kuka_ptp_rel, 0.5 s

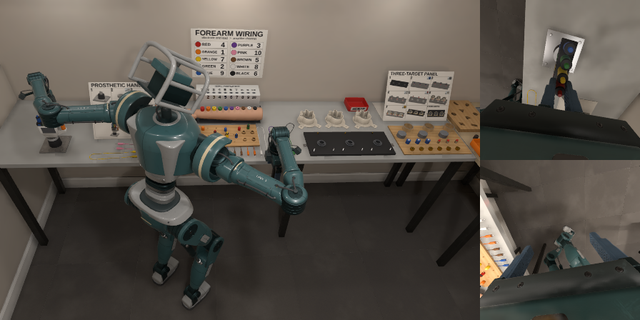R joints 108 91 -101 136 -85 95 -90, 290 -343 1022, 0 0 -100, -71 -70 0, 110. L joints 90 140 -91 75 -89 89 -114, -65 724 990, 0 0 -100, 76 65 0, 17. Torso joints 426. Base. Camera -681 -781 2120, 60 38 -71, 58 -81 6

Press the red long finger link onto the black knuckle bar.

L: PTP_REL {A1 0.53, A2 0.02, A3 -1.08, A4 0.16, A5 -0.20, A6 -0.81, A7 0.15}
L: GRIP(0.2)
